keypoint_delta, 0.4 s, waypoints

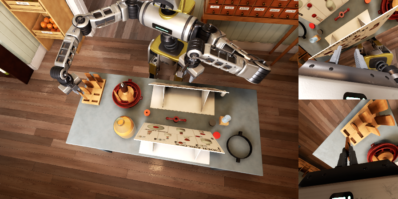R -485 895 433, 0 100 0, 62 0 78, 8. L 142 741 422, 1 100 0, -61 1 79, 40. Base. Camera 1922, -6 92 38, 100 7 0

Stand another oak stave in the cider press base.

R538500487501499512503499486 L500500500 B500500500
